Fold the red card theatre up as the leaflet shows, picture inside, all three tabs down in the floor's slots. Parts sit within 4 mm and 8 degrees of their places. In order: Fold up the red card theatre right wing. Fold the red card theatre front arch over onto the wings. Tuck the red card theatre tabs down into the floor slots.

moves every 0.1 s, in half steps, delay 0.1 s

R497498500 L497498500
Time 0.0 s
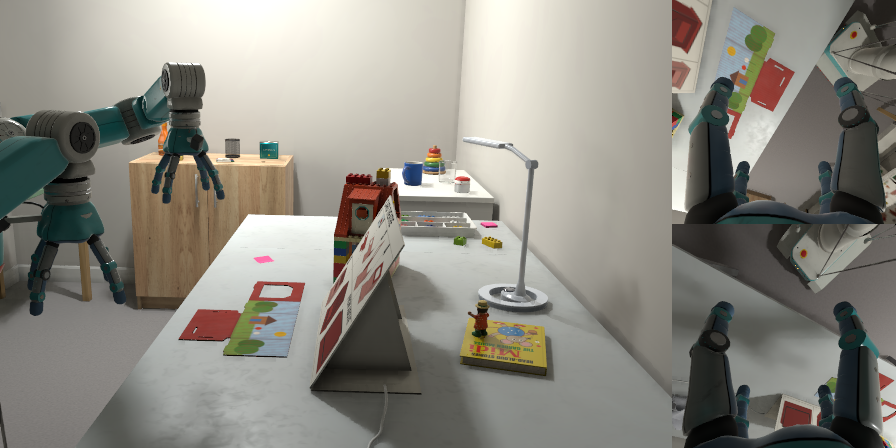C514 R411573459500600500531500595126t500427623i572500623m500572623r428500623e376548403 L427557559500600500469500405126t500573623i573500623m500427623r427500623e385527614

B500500502
B500500507
L500496500 B500500515
B500500523
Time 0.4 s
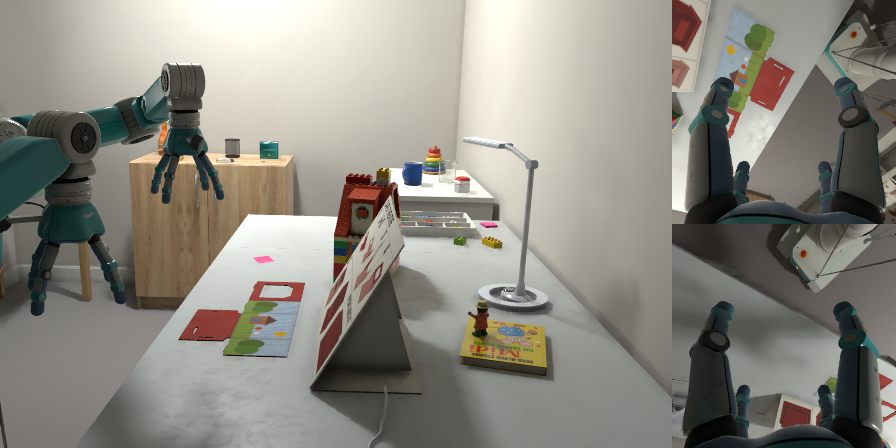C514 R411573461500600500529500596126t500427623i572500623m500572623r428500623e377548404 L426557561500600500471500404126t500573623i573500623m500427623r427500623e383527615

R498496503 L496496502 B500501529
L496498502 B500502536
L499498502 B500503542
B500505547
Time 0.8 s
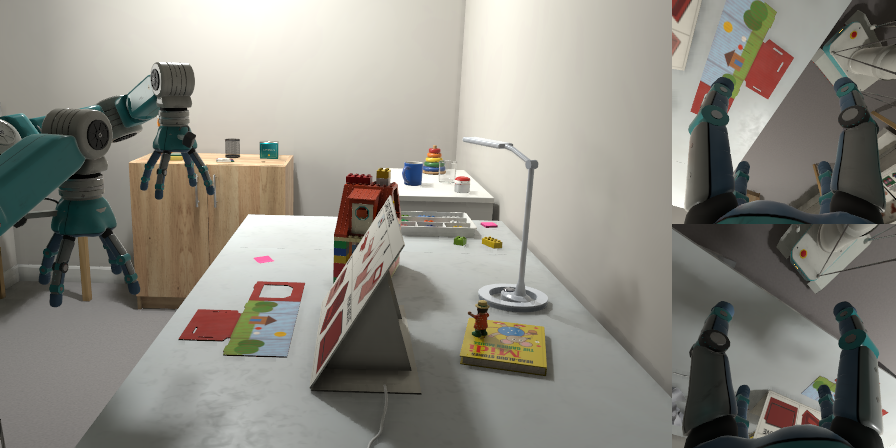C514 R413573471500600500519500598126t500427623i572500623m500572623r428500623e385548410 L417557572500600500481500402126t500573623i573500623m500427623r427500623e369527620

L499498501 B500506552
B500508557
B500510562
R500498503 B500512566
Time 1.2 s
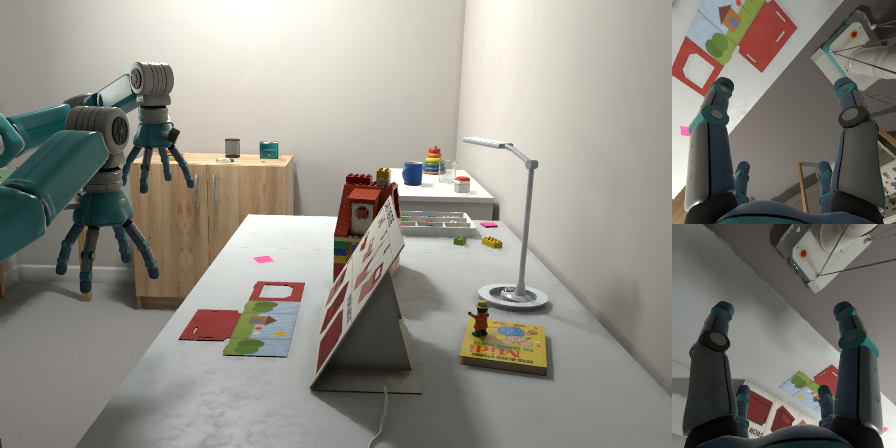C514 R414573487500600500502500600126t500427623i572500623m500572623r428500623e397548422 L400557587500600500498500400126t500573623i573500623m500427623r427500623e344527627

L498498501 B500514568
B499516570
B500519574
B501522578
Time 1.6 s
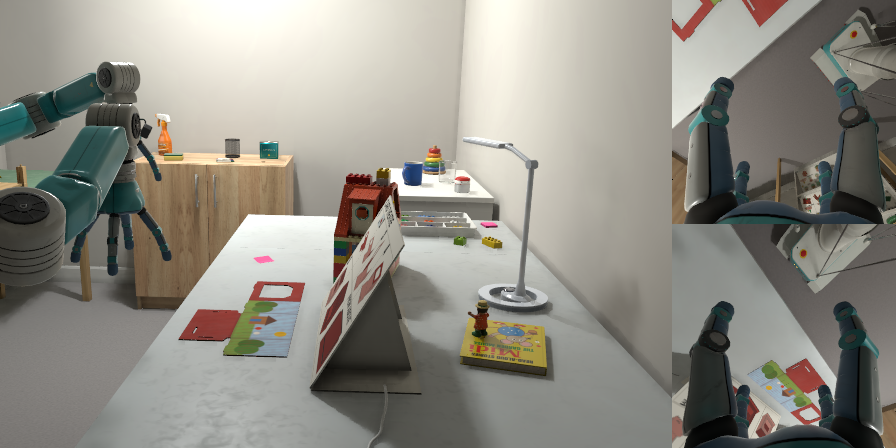C514 R411573507500600500480500598126t500427623i572500623m500572623r428500623e409548441 L375557602500600500521500402126t500573623i573500623m500427623r427500623e312526628

B501524578
R500498500 B502527576
B503530582
B505532581
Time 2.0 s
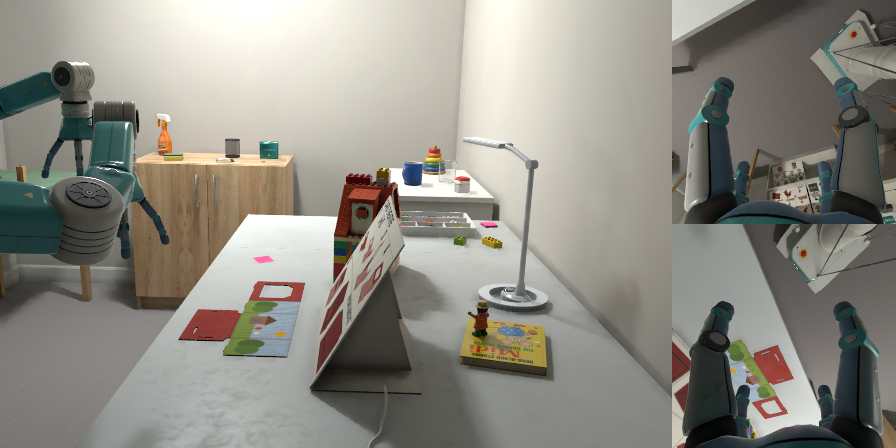C514 R402573530500600500455500589126t500427623i572500623m500572623r428500623e418548466 L343557612500600500545500411126t500573623i573500623m500427623r427500623e275526621

B505535570
B506537565
B505540563
L498498502 B505542557
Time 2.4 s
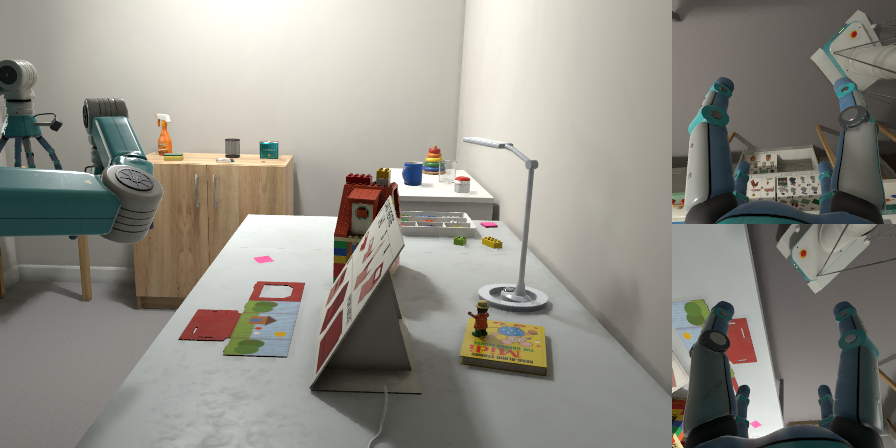C514 R390573551500600500434500575126t500427623i572500623m500572623r428500623e421547492 L312557615500600500566500425126t500573623i573500623m500427623r427500623e244526607

B505545554
B505547549
B504549545
B503551540
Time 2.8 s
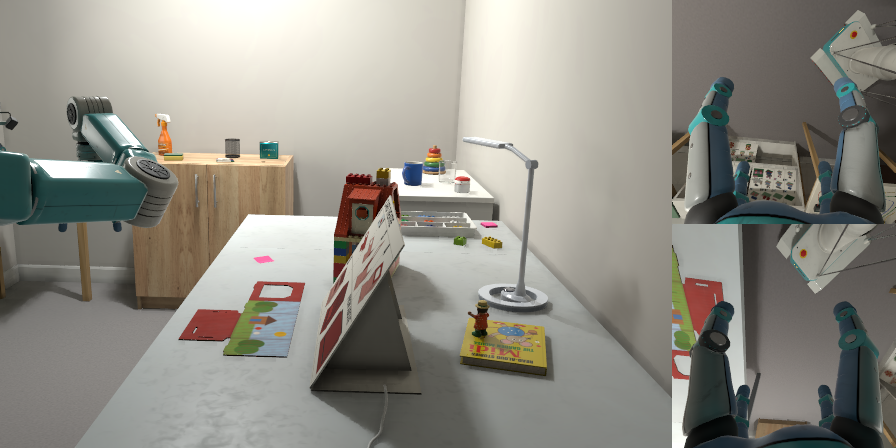C514 R377573566500600500419500559126t500427623i572500623m500572623r428500623e420547514 L287557612500600500581500441126t500573623i573500623m500427623r427500623e222526589

B502554534
B502556528
L502498501 B502558523
B501559517
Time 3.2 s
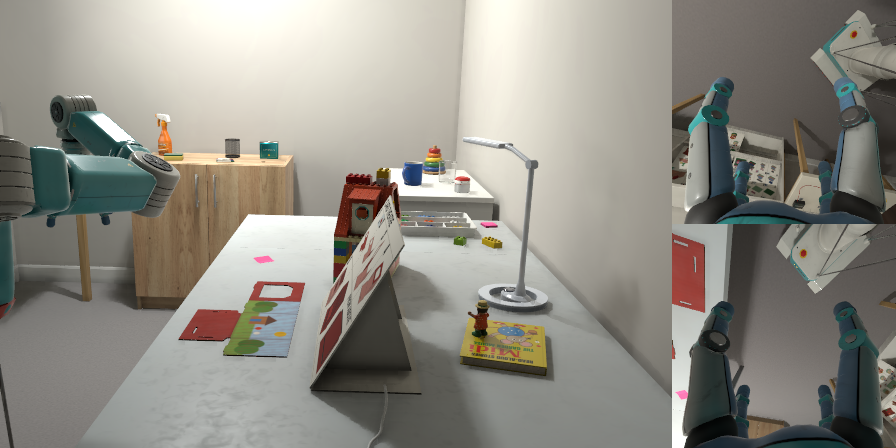C514 R366573574500600500411500546126t500427623i572500623m500572623r428500623e416548530 L270557607500600500589500454126t500573623i573500623m500427623r427500623e209527575

B500561510
B499562506
L497496496 B499563504
B498563502
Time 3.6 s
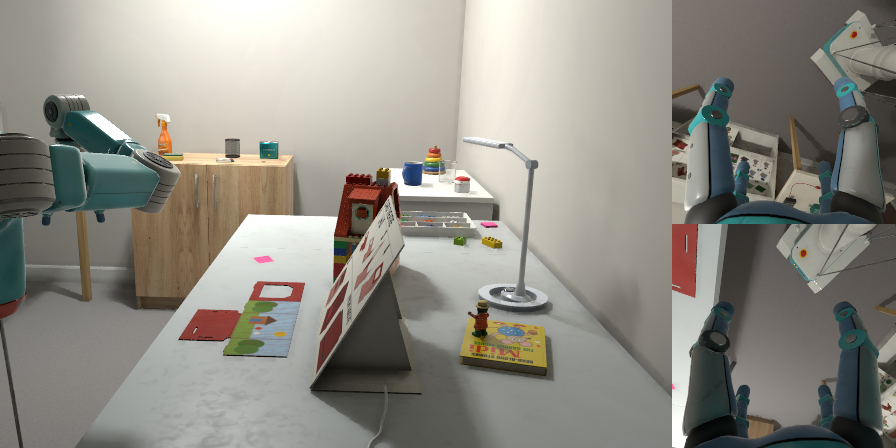C514 R362573577500600500409500542126t500427623i572500623m500572623r428500623e414548535 L265557605500600500591500458126t500573623i573500623m500427623r427500623e207527570

B499564496
B504564495
R499496497 B513564489
L502500504 B523564481
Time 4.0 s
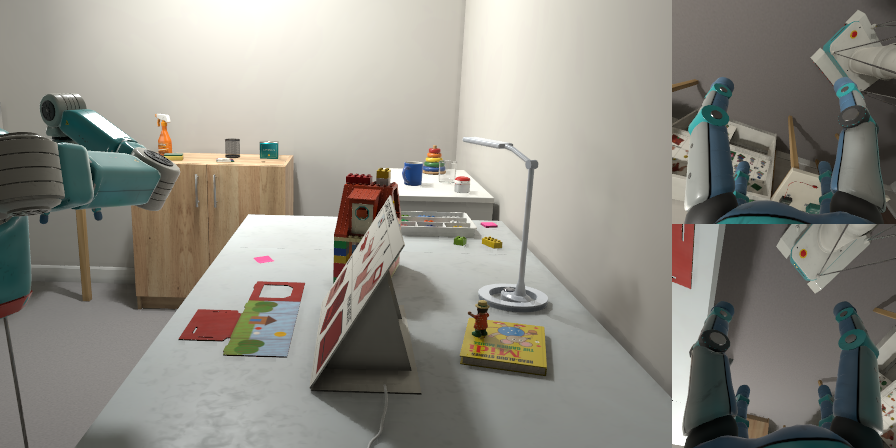C514 R360573581500600500408500539126t500427623i572500623m500572623r428500623e414547542 L262557606500600500592500461126t500573623i573500623m500427623r427500623e205527569

B532563480
B540562479
B548561478
B553560478
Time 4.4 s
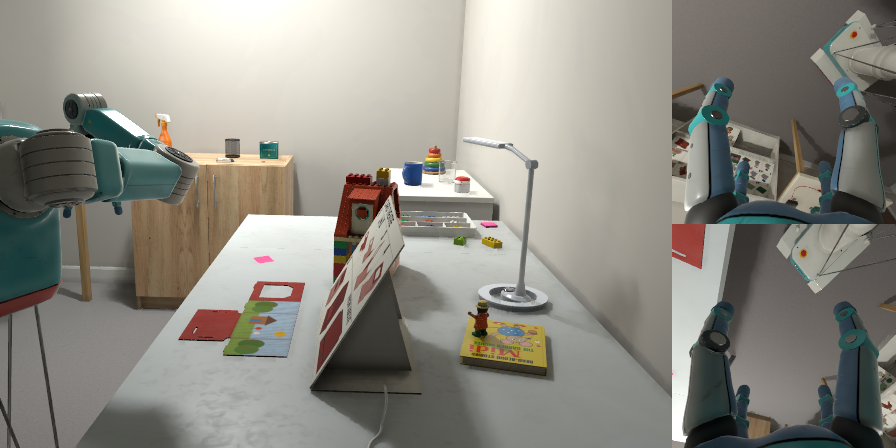C514 R368573599500600500408500539126t500427623i572500623m500572623r428500623e421547560 L269557623500600500592500461126t500573623i573500623m500427623r427500623e212527586

B559559478
B563558478
B565557478
B566556477
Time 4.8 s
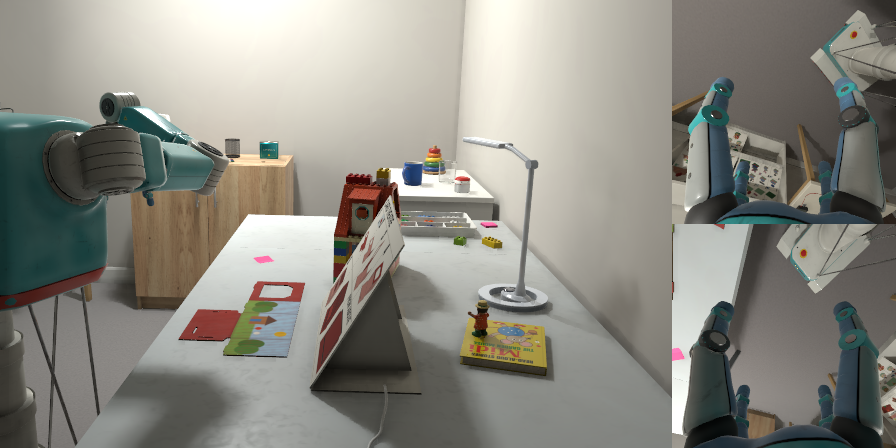C514 R378573625500600500408500539126t500427623i572500623m500572623r428500623e432547586 L280557649500600500592500462126t500573623i573500623m500427623r427500623e223527612

B565555477
B562554477
B558553477
B553552477
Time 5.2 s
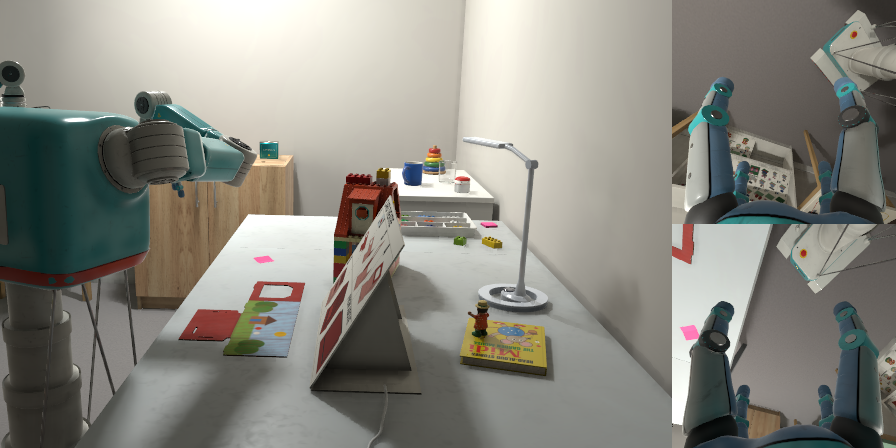C514 R389573651500600500408500538126t500427623i572500623m500572623r428500623e443547611 L291557675500600500592500462126t500573623i573500623m500427623r427500623e233527638

B547551477
B539550477
B530550477
B520550477
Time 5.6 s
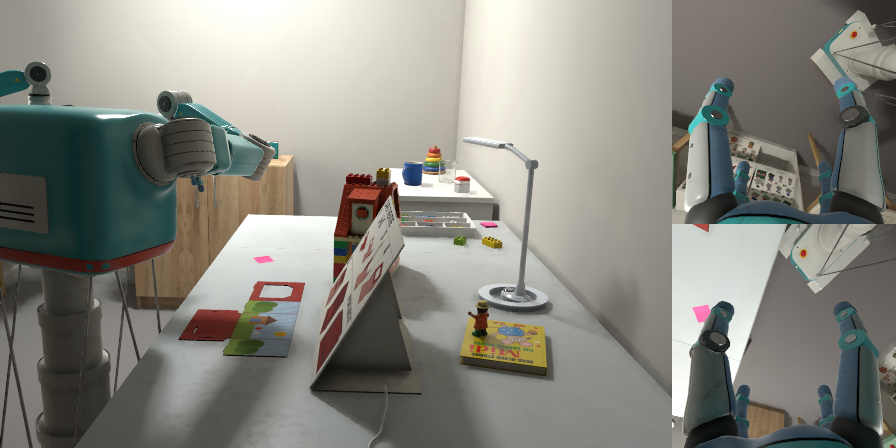C514 R396573668500600500408500538126t500427623i572500623m500572623r428500623e450547628 L298557692500600499592500462126t500573623i573500623m500427623r427500623e240527654

R499496495 B510550476
B503550474
B499550469
L503498499 B497549469
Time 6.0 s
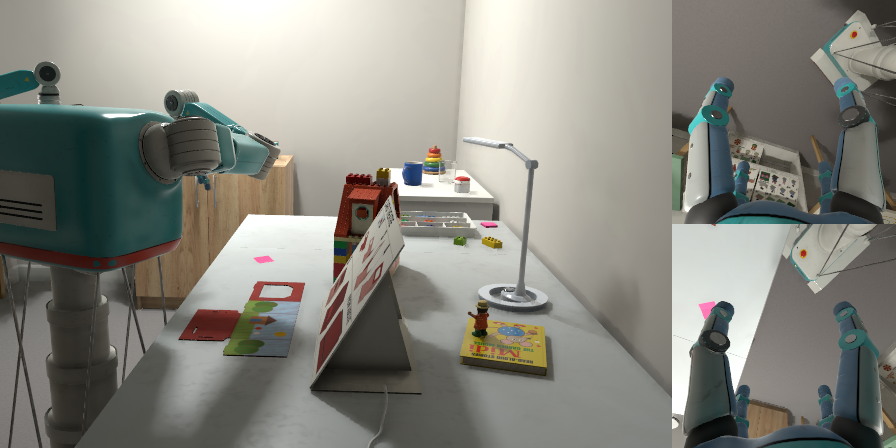C514 R402573668500600500410500543126t500427623i572500623m500572623r428500623e453547626 L305557698500600500590500457126t500573623i573500623m500427623r427500623e246527664

B495547479
B495545479
B496544475
B496543464
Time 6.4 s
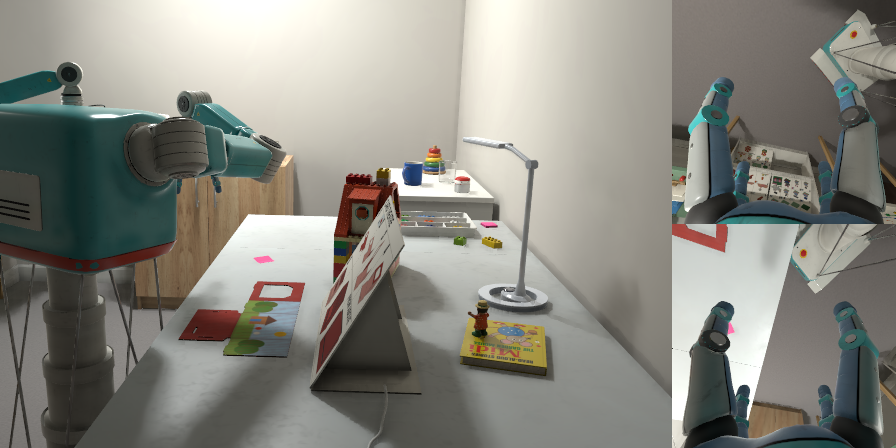C514 R409573664500600500414500551126t500427623i572500623m500572623r428500623e456548617 L315557702500600500586500449126t500573623i573500623m500427623r427500623e253527673

R501498498 B496542447
B496540448
L500496500 B496538449
R496496499 L498498499 B496535439
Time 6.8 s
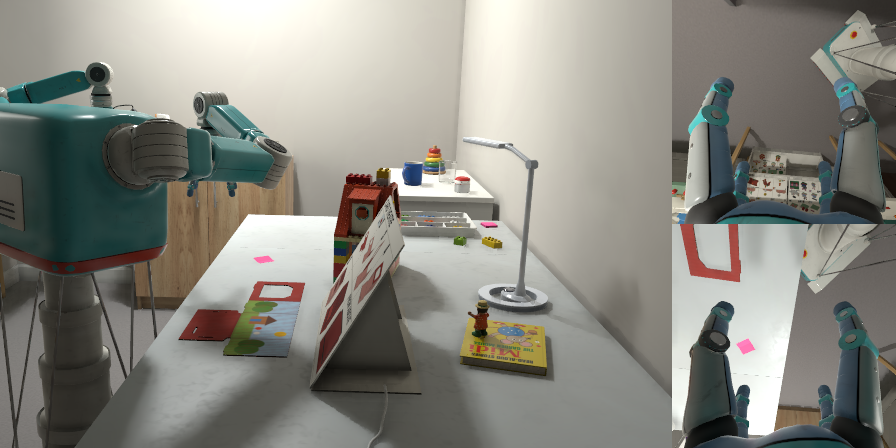C514 R423573653500600500425500567126t500427623i572500623m500572623r428500623e461548598 L338557708500600500575500433126t500573623i573500623m500427623r427500623e272527692

B496533437
B496531435
B497528434
B498525432
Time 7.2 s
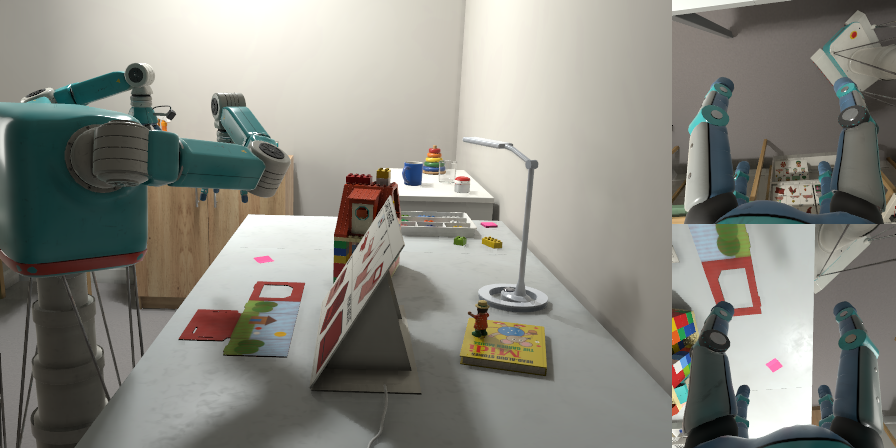C514 R436573637500600500442500581126t500427623i572500623m500572623r428500623e461548575 L365557709500600500558500419126t500573623i573500623m500427623r427500623e297527708

R502498500 L502498500 B499523424
R502498498 B500520422
B500518421
L500498498 B501515422
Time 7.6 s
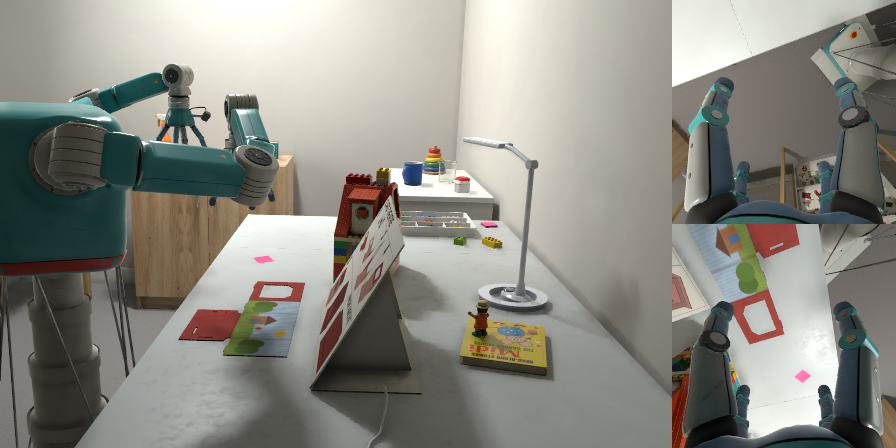C514 R447573617500600500462500593126t500427623i572500623m500572623r428500623e457548551 L395557704500600500538500407126t500573623i573500623m500427623r427500623e328527719

B501512427
B502510428
B502508432
B503505438
